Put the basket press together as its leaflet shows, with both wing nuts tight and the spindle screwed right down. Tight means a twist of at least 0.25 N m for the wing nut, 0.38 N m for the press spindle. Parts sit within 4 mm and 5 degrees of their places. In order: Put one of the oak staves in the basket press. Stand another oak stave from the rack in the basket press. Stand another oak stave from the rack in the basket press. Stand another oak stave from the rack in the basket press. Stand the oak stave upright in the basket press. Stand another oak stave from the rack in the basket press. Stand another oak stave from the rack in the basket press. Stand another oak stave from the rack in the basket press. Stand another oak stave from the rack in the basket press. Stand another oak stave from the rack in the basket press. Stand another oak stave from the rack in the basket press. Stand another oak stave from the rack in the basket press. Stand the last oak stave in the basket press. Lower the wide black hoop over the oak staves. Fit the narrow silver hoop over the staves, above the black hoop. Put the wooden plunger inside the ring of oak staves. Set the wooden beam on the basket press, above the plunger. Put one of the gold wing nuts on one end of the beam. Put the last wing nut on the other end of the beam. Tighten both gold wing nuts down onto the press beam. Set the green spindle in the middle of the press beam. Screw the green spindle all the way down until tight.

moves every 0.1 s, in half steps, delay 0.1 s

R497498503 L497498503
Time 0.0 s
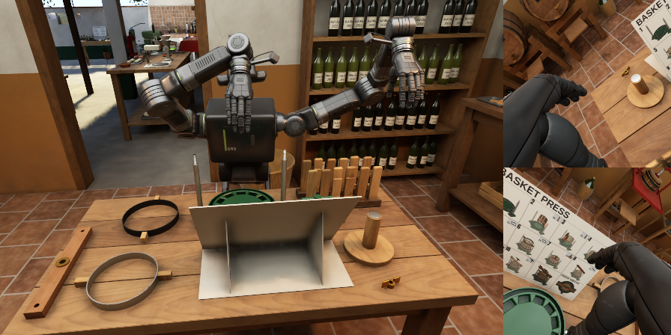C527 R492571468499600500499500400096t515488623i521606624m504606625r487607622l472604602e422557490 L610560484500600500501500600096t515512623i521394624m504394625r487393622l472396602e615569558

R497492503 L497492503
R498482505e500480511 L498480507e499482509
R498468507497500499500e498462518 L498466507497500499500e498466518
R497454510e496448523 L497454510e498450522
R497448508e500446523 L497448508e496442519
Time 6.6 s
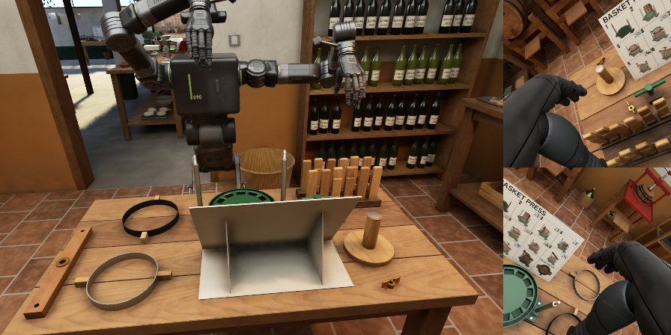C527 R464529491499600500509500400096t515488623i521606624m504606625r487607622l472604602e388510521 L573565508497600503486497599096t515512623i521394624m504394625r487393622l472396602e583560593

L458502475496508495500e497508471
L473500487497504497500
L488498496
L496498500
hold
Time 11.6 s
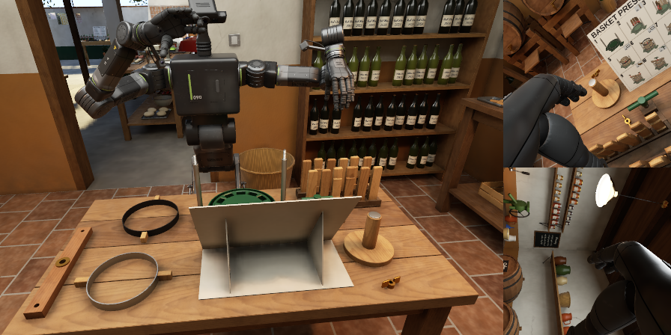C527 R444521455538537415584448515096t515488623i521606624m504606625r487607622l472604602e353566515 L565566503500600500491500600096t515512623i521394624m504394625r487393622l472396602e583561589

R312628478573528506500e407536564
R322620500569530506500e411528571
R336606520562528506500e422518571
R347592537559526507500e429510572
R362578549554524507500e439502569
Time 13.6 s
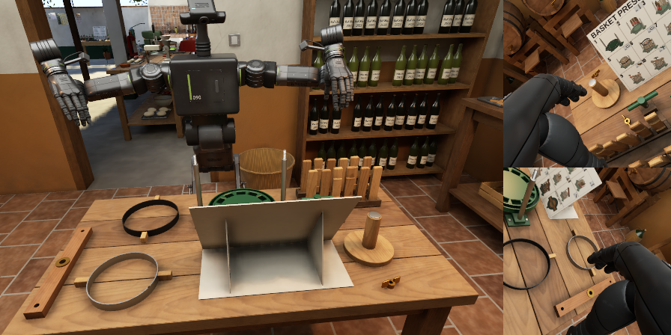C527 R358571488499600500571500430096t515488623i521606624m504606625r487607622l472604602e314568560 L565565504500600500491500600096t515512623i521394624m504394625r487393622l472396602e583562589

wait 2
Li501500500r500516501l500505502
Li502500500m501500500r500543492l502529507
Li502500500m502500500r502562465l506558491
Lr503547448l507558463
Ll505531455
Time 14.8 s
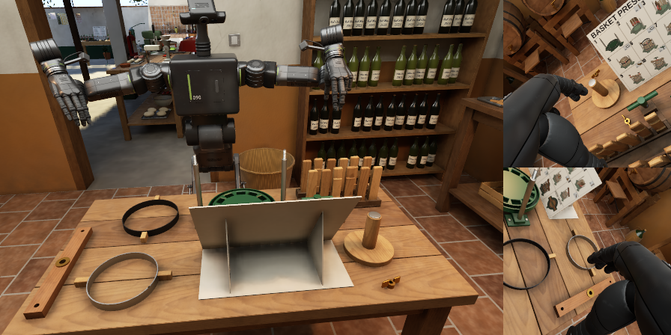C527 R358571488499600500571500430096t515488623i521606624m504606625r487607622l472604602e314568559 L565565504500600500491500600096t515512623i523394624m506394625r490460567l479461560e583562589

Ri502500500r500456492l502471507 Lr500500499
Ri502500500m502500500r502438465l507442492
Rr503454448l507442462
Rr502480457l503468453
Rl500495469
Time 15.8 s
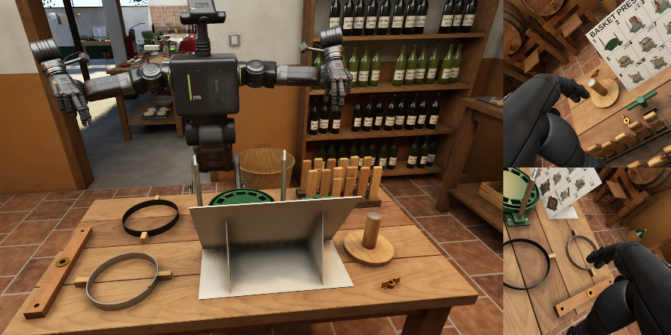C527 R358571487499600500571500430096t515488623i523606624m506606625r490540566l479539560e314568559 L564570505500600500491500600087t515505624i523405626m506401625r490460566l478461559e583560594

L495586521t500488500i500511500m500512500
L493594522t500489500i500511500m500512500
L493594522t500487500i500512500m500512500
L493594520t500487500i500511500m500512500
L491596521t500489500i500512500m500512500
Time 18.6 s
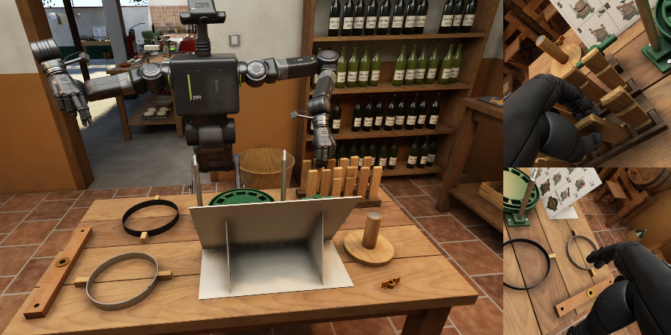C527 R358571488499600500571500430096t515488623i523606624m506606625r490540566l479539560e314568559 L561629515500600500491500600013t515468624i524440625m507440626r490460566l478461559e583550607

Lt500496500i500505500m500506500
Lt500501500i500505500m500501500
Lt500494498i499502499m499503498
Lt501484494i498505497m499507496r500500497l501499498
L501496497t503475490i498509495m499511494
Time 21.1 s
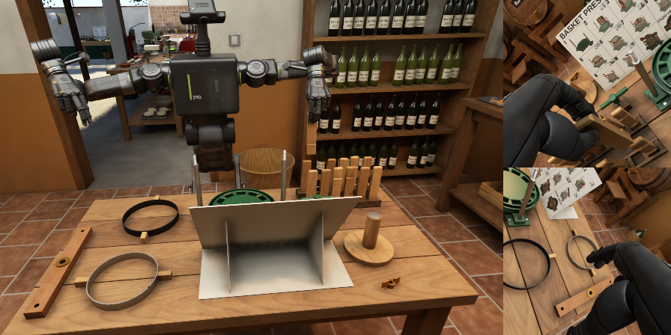C527 R358571488499600500571500430096t515488623i523606624m506606625r490540566l479539560e314568560 L545582508501600499504501600006t515465624i523444626m505444625r490457556l478458551e583563593

L400520440498524501500e466580374
L402528441498524501500e459566389
L405528442498522501500
L409530441498522501500
L412532439498522501500
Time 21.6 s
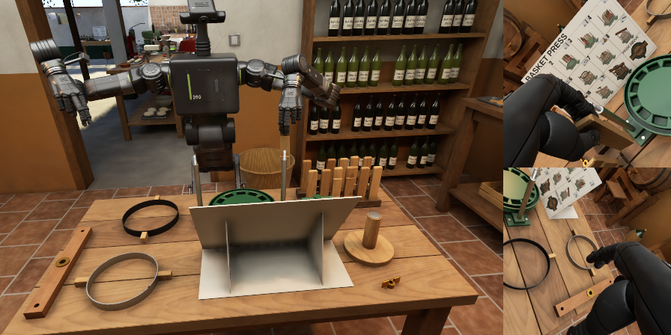C527 R358571487499600500571500430096t515488623i523606624m506606625r490540566l479539560e314567560 L520588492500600499524501597006t515465624i523444626m505444625r490457556l478458551e573579564

L413536435498522501500
L415538434498520501500
L417540435498516501500
L421540434498512501500
L423544433
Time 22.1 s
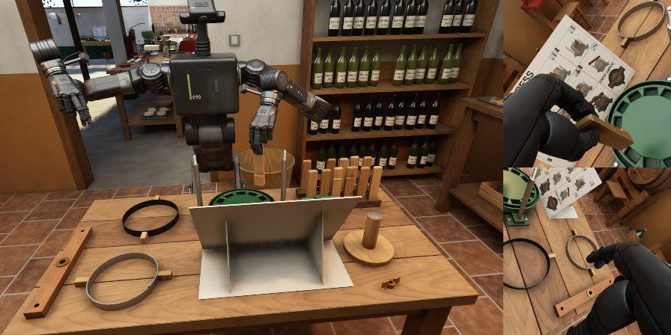C527 R357571487499600500571500430096t515488623i523606624m506606625r490540566l479539560e314567560 L498598475500600498540502591006t515465624i523444626m505444625r490457556l478458551e556587545

L424550435
L433548442t501477491i498513494
L449540451
L464534462
L475528473
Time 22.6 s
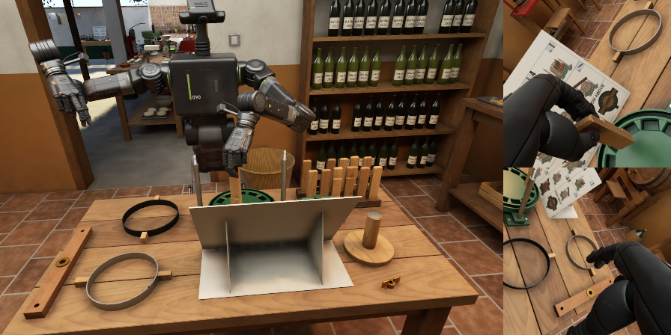C527 R357571487499600500571500430096t515488623i523606624m506606625r490540566l479539560e314567560 L480610459500600498542502591006t514465624i524445625m505444625r490457556l478458551e541591535

L487518488
L499506496498500501500
hold
hold
hold
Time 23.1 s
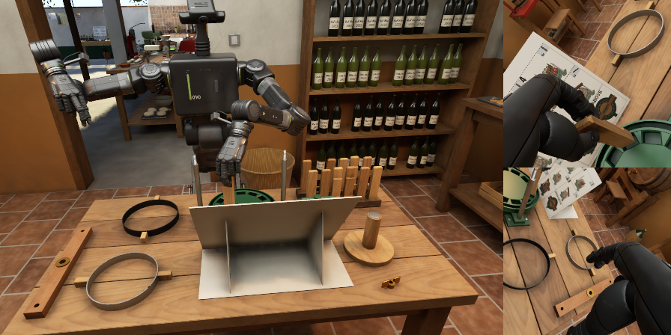C527 R357571487500600500571500430096t515488623i523606624m506606625r490540566l479539560e314567560 L478614457499600498542502591006t514465624i524445625m505444625r490457556l478458551e539592534

hold
hold
L501496504
L502496506
hold
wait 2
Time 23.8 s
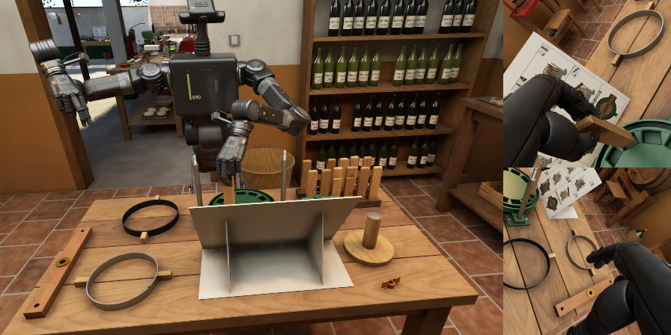C527 R357571487500600500571500430096t515488623i523606624m506606625r490540566l479539560e314567560 L478614457499600498542502591006t514465624i524445625m505444625r490457556l478458551e539592534

L503504501
L503510501
L501514504500498500500
L501516504
L501518504
L503518501
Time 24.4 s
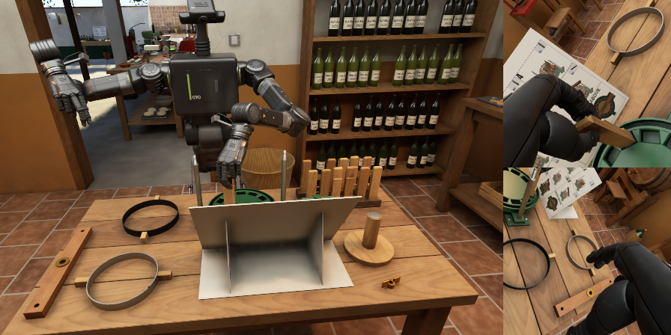C527 R357571487500600500571500430096t515488623i523606624m506606625r490540566l479539560e314567560 L478617457499600498541502591006t514465624i524445625m505444625r490457556l478458551e539594535

L503522501
L503524501
L503516501
L503504501
hold
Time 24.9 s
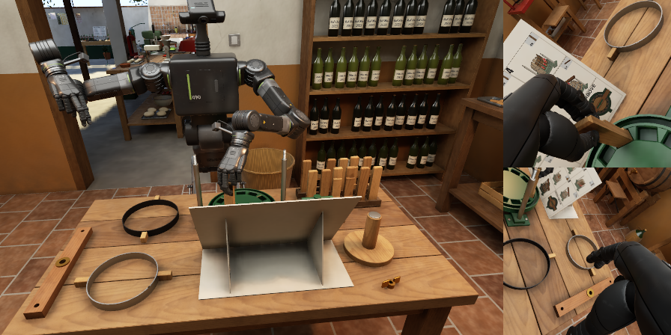C527 R357571487500600500571500430096t515488623i523606624m506606625r490540566l479539560e314567560 L478622457499600498541502591006t514465624i524445625m505444625r490457556l478458551e539596536

hold
Lt501488497i498506498m500506498
L503498501t501500500i500501500m500501500
Lt500501500i500499500m500499500
L503494501t500499500i500501500m500500499
L508468503t500499499i500500499m500500499
L519438504t500500499i500499500m500499500
L544424502t500506499i500491499m500491500r500501502l500501501e531460497
L572430502t501507500i500489500m501490500r500503503l500501504
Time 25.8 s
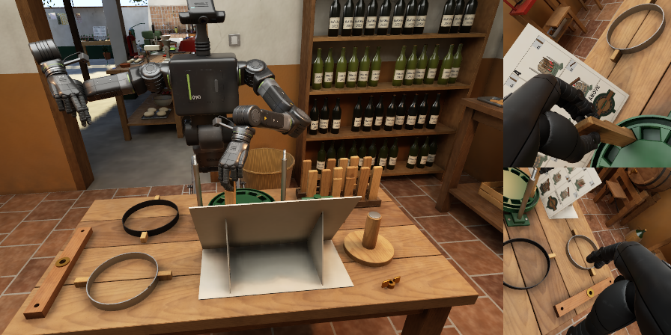C527 R357571487500600500571500430096t515488623i523606624m506606625r490540566l479539560e314567560 L480614457499600497541503591011t514468624i524443625m505442625r490457556l478458551e542591535

L593446507t501505501i500493500m501493500r500503505l500501503
L603462512t501500501m501498500r500501506l501501505
L607476517r500500505l501500503
L609484520r500501503l500500503
L608490525500496500500r500500502l500500502
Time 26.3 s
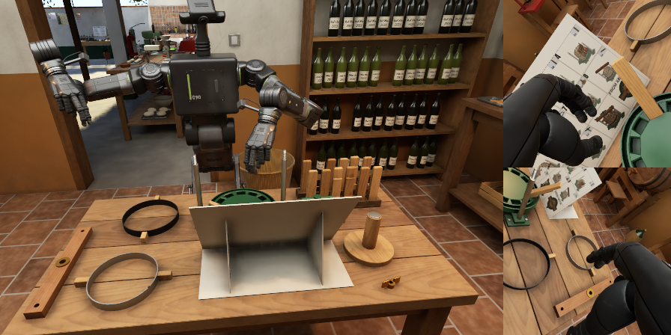C527 R358571487500600500571500430096t515488623i523606624m506606625r490540566l479539560e314568560 L505604459499600497541503591024t515473624i524434625m506434625r490460563l478460557e556586544

L608494531500490500500r500500502
L604498537502480499500
L604500541502470499500l501500501
L603504546502464499500
L602508548502462499500l500501501
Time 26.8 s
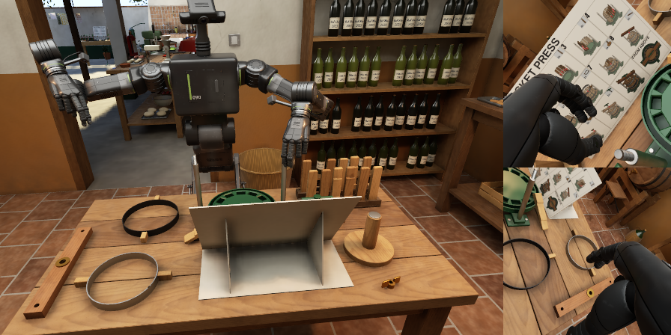C527 R358571487500600500571500430096t515488623i523606624m506606625r490540566l479539560e314568560 L532603468500600498526502597024t515472624i524434625m506434625r490460566l479460559e569584561

L599512552502462499500l500501501
L596514553502464499500e541472579
L593522557502470499500
L590528560502476499500
L585536559502486499500
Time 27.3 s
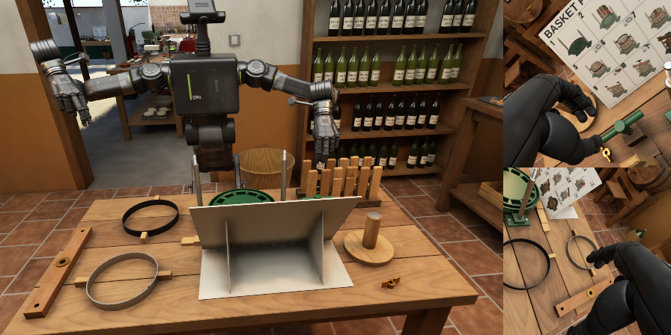C527 R358571487500600500571500430096t515488623i523606624m506606625r490540566l479539560e314568560 L557608482501600499495501600024t515472624i524434625m506434625r490460566l479461560e580577582

L582542558
L571542550
L554536539
L529522521
hold
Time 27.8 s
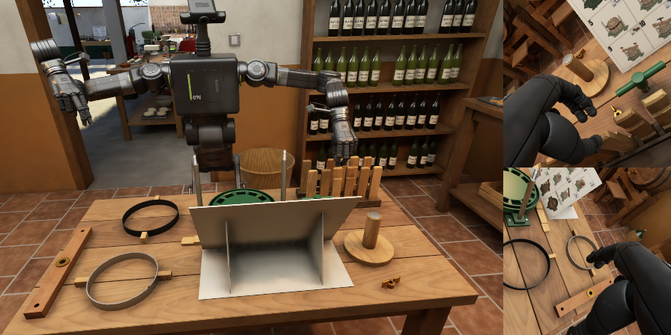C527 R358571488499600500571500430096t515488623i523606624m506606625r490540566l479539560e314568560 L575617494501600500491500600024t515472624i524434625m506434625r490460566l479461560e583566596

L500500500
hold
L500504500
L499522503
L500542504501498502500t500497500i500501500m500502500
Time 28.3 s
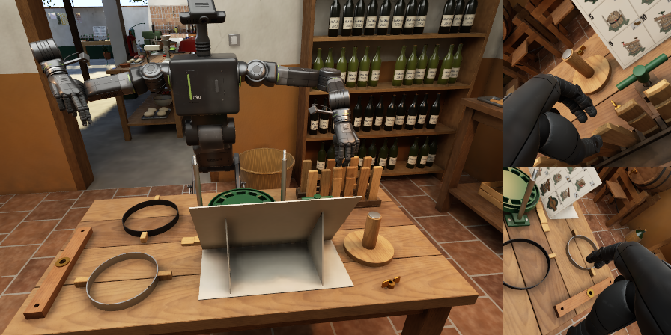C527 R358571488499600500571500430096t515488623i523606624m506606625r490540566l479539560e314568560 L575619495501600500491500600024t515472624i524434625m506434625r490460566l479461560e583566596

L499552503t500495500i500503500m500504500
L498550501t500495500m500504500
L498532501t500495500i500503500m500504500
Lt500496500i500503500m500504500
L500500500t500496500i500503500m500504500
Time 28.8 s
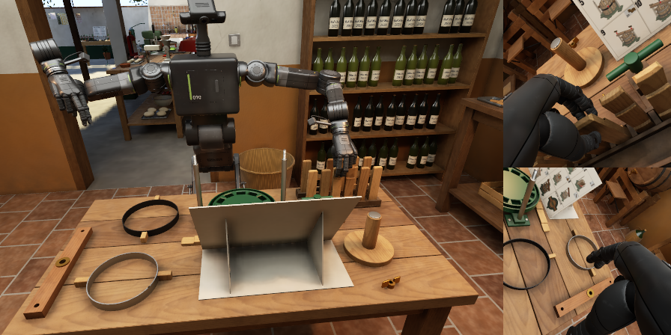C527 R358571487499600500571500430096t515488623i523606624m506606625r490540566l479539560e314568560 L575629495500600500490500600013t515466624i524437625m506439625r490460566l479461560e583568596

Lt500495500i500504500m500505500
Lt499500500m501500500
Li500504501m500499500
Lt501489497i499503499m500505498r500500499l500500499
L500496500t502479492i498506497m499510496r500500497l501500497
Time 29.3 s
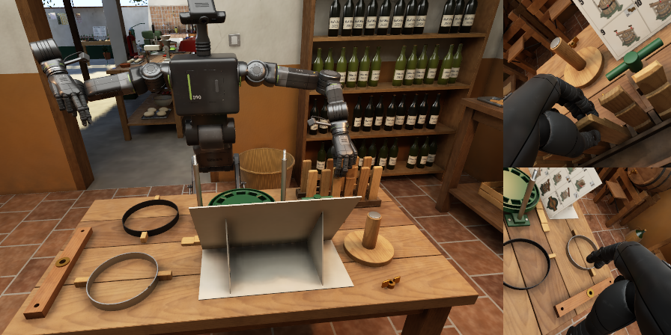C527 R358571488499600500571500430096t515488623i523606624m506606625r490540566l479539560e314568560 L575629495500600500490500600010t515466625i524441626m506440626r490460566l479461560e583568596

L500480500t504472488i498510495m499513494
L502462499t503474489r500500497l501499497
L500452500t503476490i498512496m499513494r500500497l501500497
L497458499l500500498
L497474499r500500497l500500498
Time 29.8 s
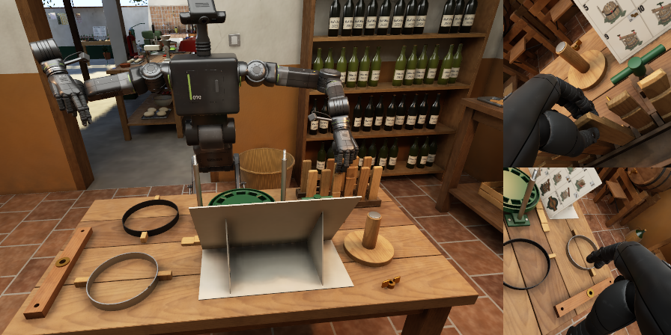C527 R358571488499600500571500430096t515488623i523606624m506606625r490540566l479539560e314568560 L575623495500600500490500600006t515462624i524441625m506441625r490460561l479461555e583566597

hold
L500496500i498512495r500499497l500499498
hold
L501494497
L502472482r500499499l500499498
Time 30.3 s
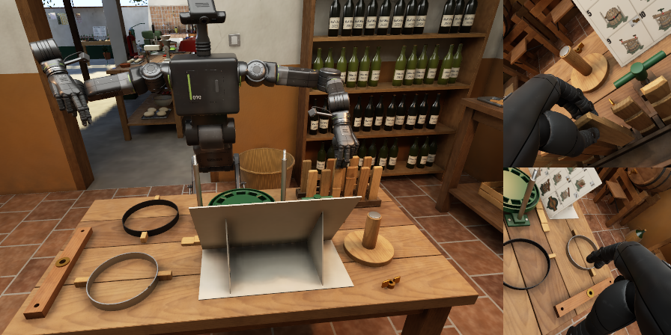C527 R358571488499600500571500430096t515488623i523606624m506606625r490540566l479539560e314568560 L575620495500600500490500600006t515462624i524441625m505442625r490459558l479460553e583566596

L500446461
L488428442
L472422432t502476490r499499499l500499500
L452426431
L436434435
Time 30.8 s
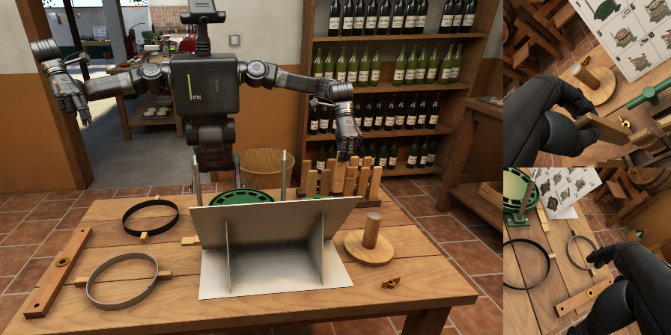C527 R358571488499600500571500430096t515488623i523606624m506606625r490540566l479539560e314568560 L571605483500600500490500600006t515462624i524441625m505442625r490458556l478458551e579577579

L419450441e467512410
L406462446e466506417
L398476453499502498500
L395486461497504499500
L392494469496506500500
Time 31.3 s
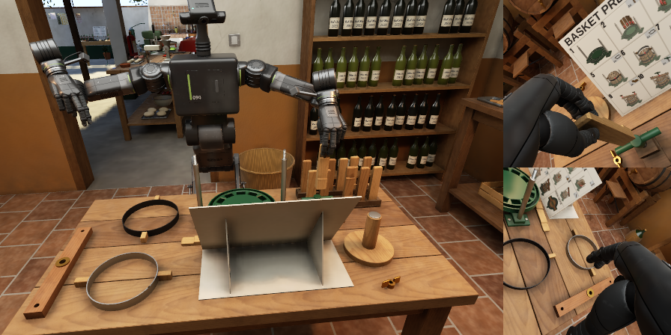C527 R358571487499600500571500430096t515488623i523606624m506606625r490540566l479539560e314568560 L549595468501600500491500600006t515462624i524441625m505442625r490458556l478458551e570580558

L391500473
L391506478496504501500
L390512480
L392518486498502501500
L392524488
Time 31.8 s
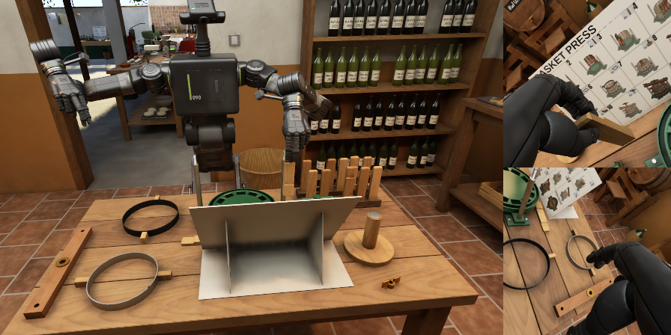C527 R358571487499600500571500430096t515488623i523606624m506606625r490540566l479539560e314568560 L520597461500600498494502600006t515462624i524441625m505442625r490458556l478458551e558584545

L396530486
L400534485
L414538488
L431540492e457514478
L453540495
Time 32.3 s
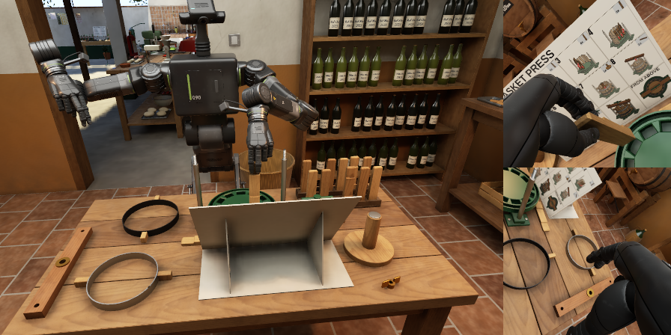C527 R357571487500600500571500430096t515488623i523606624m506606625r490540566l479539560e314568560 L495606457500600498495502600006t515462624i524441625m505442625r490458556l478458551e544589535

L470536494
L489524498
hold
L501498502
hold
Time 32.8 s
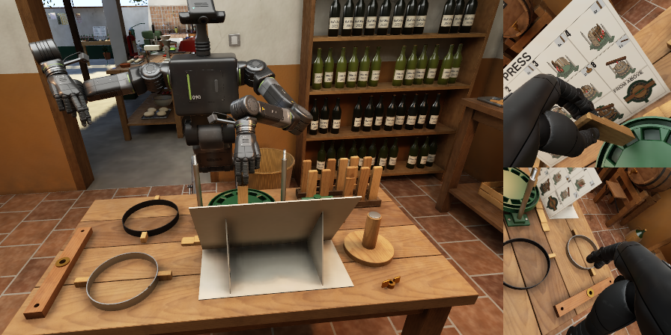C527 R357571487499600500571500430096t515488623i523606624m506606625r490540566l479539560e314567560 L489613456500600498495502600006t515462624i524441625m505442625r490458556l478458551e541591535

hold
L503506501
L503512501t501477490i498512495r500499499
L504518500
L504518500
L503520501
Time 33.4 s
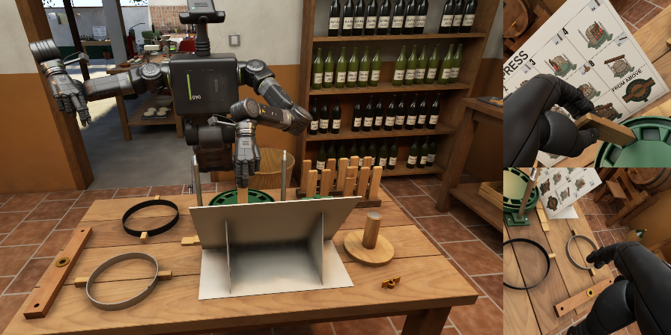C527 R357571487500600500571500430096t515488623i523606624m506606625r490540566l479539560e314568560 L489616456500600498495502600006t515462624i524441625m505442625r490457556l478458551e541593536

L503522501
L503526501
L503528501
L501518504
hold
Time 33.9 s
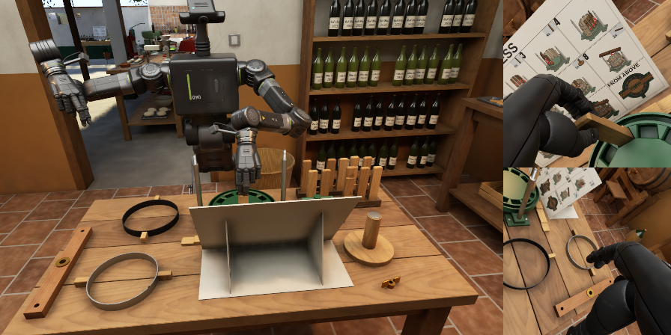C527 R357571487500600500571500430096t515488623i523606624m506606625r490540566l479539560e314567560 L489622456500600497495503600006t515462624i524441625m505442625r490457556l478458551e541596537

L503504503
hold
Lt501482493i498509496m500510495
Lt500494498i499503499m500503499
Lt500501500i500499500m500499500
L501502502t500501500m500499500
L503496501
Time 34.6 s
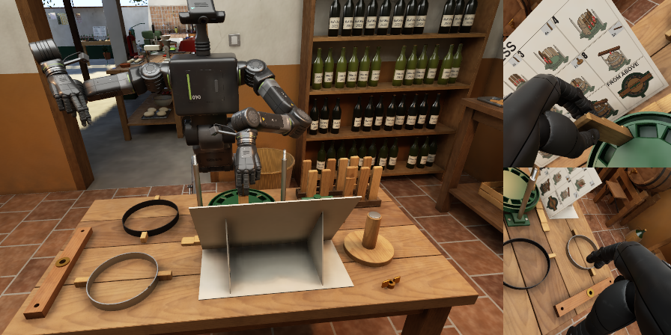C527 R357571487500600500571500430096t515488623i523606624m506606625r490540566l479539560e314568560 L489623456500600497495503600010t515464624i524440625m505440625r490457556l478458551e541596538

L509470501t500500499i500499500m500499500
L522444500t500503500i500496500m500496500
L551434504t500509500i500492500m500493500r500502504l501502503
L581444510i500494500m500495500r500501504l500501503
L600460515502498499500t500505500i500498501m501498500r500502507l500501504e562472532
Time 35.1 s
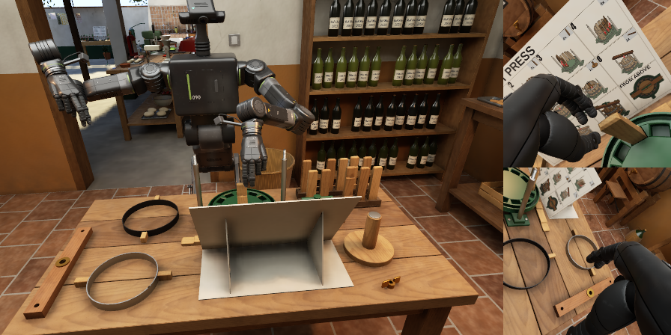C527 R357571487500600500571500430096t515488623i523606624m506606625r490540566l479539560e314567560 L499611456500600497495503600024t514472624i524433625m506434625r490459559l478459553e547591539

L606472519i500501501l500501502
L608482525502498499500r500500503l500500502
L606490530r500500502l501502503
L603498533503498501500r500500502
L602500538r500500502l501501503
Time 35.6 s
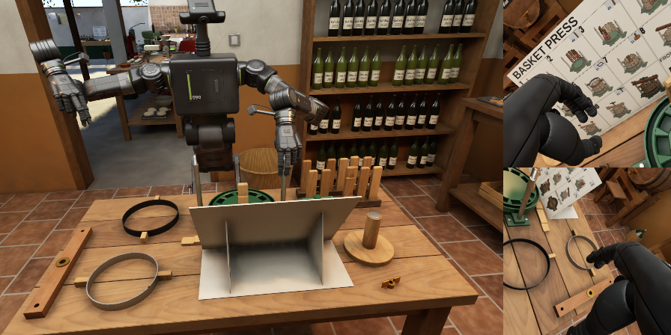C527 R358571487500600500571500430096t515488623i523606624m506606625r490540566l479539560e314568560 L525608462501600499493501600024t514473624i524434626m507434625r490460565l479461558e562587551

L602504542502498499500
L599506545502498499500r500500501
L598506548
L597506551
L599510552500498500500
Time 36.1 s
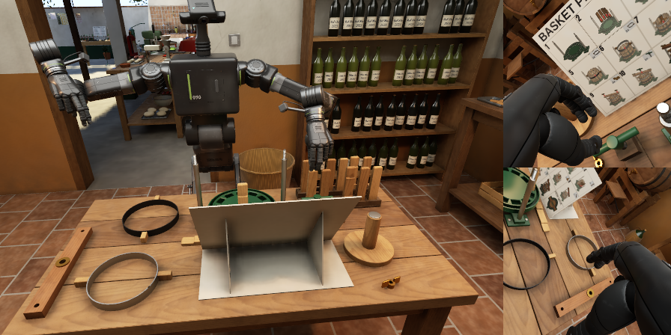C527 R358571487500600500571500430096t515488623i523606624m506606625r490540566l479539560e314568560 L551609474501600500492500600024t514473624i524434626m507434625r490460566l479461559e574582570

L597512551e536462576
L595516551e531456576
L592518555
L589522558
L584524558
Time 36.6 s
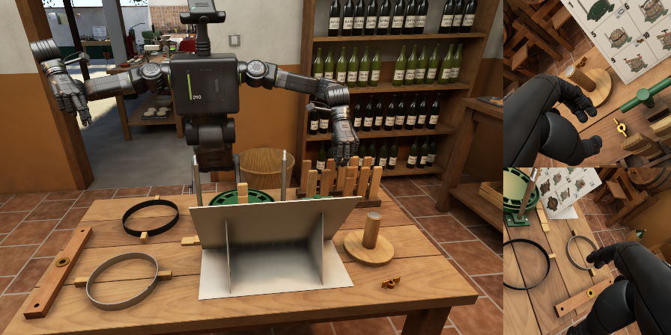C527 R358571487500600500571500430096t515488623i523606624m506606625r490540566l479539560e314568560 L575614488501600500491500600024t514473624i524434626m507434625r490460566l479461559e582571590

L573524551
L554522539
L528514522
L510506509
hold
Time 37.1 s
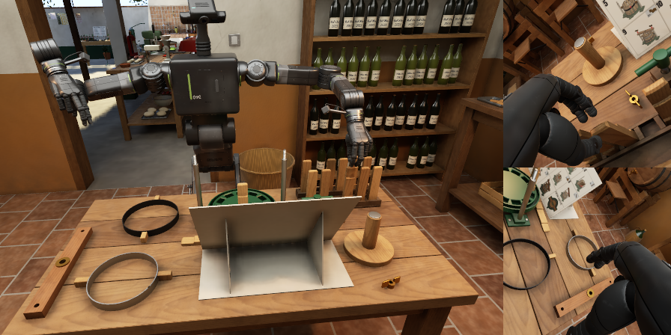C527 R358571488499600500571500430096t515488623i523606624m506606625r490540566l479539560e314568560 L587619496501600500491500600024t514473624i524434626m507434625r490460566l479461559e583562598

hold
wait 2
L497498499
L497500497
hold
hold
